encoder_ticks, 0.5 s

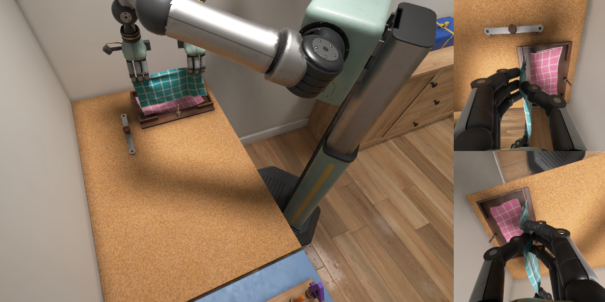R joints 108 0 -109 91 -71 18 50, 490 56 238, 0 -1 -100, -65 76 -1, 0, tips 0 -6 142, 23 0 144, 0 11 146, -23 -1 144. L joints 106 21 -119 70 -73 22 -90, 643 189 240, 0 0 -100, 65 -76 0, 0, tips 0 -6 141, 23 -23 146, 0 -22 147, -23 -18 145. Torso joints 794. Base. Camera 40 794 903, 21 -55 -81, -89 -44 7
3279,2050,802,3079,1243,2250,2616,0,0,-6,142,23,0,144,0,11,146,-23,-1,144,3260,2285,698,2849,1213,2298,1020,0,0,-6,141,23,-23,146,0,-22,147,-23,-18,145,794,0,0,2048

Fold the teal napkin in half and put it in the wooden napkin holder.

3285,2096,771,3057,1253,2263,2510,0,0,-2,140,23,1,144,0,6,144,-23,-1,144,3240,2239,712,2780,1238,2297,1045,0,0,-8,140,23,-24,146,0,-16,146,-23,-18,145,794,0,0,2048
